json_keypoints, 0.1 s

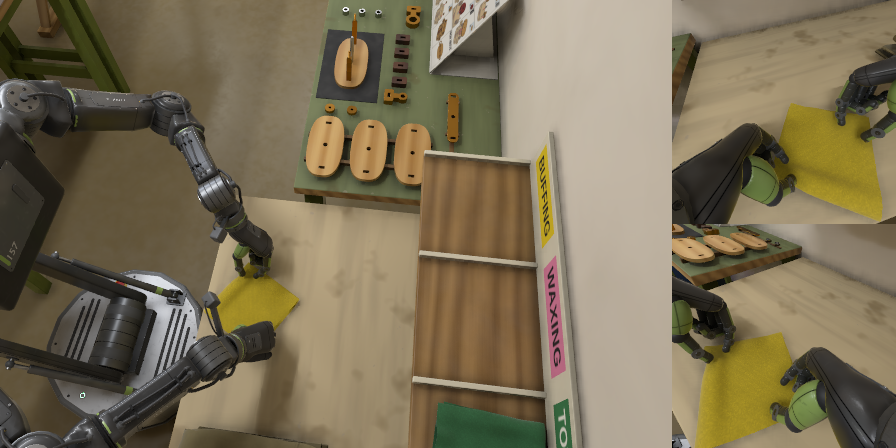R 525 -73 21, -34 31 -89, 90 37 -22, 16, tips 15 25 124, 15 68 125, 6 43 74, -10 40 66, -21 39 59. L 495 61 18, -22 -44 -87, -96 -7 27, 7, tips 16 -31 123, 16 -63 124, 6 -44 72, -10 -40 64, -21 -39 57. Base. Camera 760 -387 1145, -6 47 -88, 99 12 -1
{"right": {"points": [565.6, -110.6, 127.1, 508.7, -79.5, 24.6, 540.8, -66.3, 16.9], "thumb": [15.0, 25.1, 124.1], "index": [14.7, 67.9, 125.4], "middle": [6.4, 43.3, 74.0], "ring": [-9.9, 40.1, 66.2], "little": [-21.1, 38.9, 59.4]}, "left": {"points": [521.1, 113.4, 122.2, 481.8, 60.0, 21.3, 507.7, 61.8, 13.9], "thumb": [15.6, -31.0, 123.0], "index": [16.4, -62.6, 123.7], "middle": [6.4, -43.5, 72.1], "ring": [-10.1, -40.3, 64.0], "little": [-21.3, -39.4, 57.3]}, "base": [0.0, 0.0, 0.000]}

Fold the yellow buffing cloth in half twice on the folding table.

{"right": {"points": [543.9, -116.4, 123.8, 488.8, -80.8, 21.8, 522.2, -70.3, 13.7], "thumb": [15.4, 24.6, 123.5], "index": [14.4, 68.2, 125.6], "middle": [6.4, 43.4, 74.1], "ring": [-9.9, 40.1, 66.3], "little": [-20.8, 38.9, 58.6]}, "left": {"points": [526.1, 111.2, 120.8, 483.8, 61.5, 19.4, 506.3, 61.1, 12.9], "thumb": [15.4, -33.3, 122.5], "index": [16.6, -60.9, 123.3], "middle": [6.4, -43.5, 69.2], "ring": [-10.1, -40.3, 61.1], "little": [-20.3, -40.4, 54.9]}}
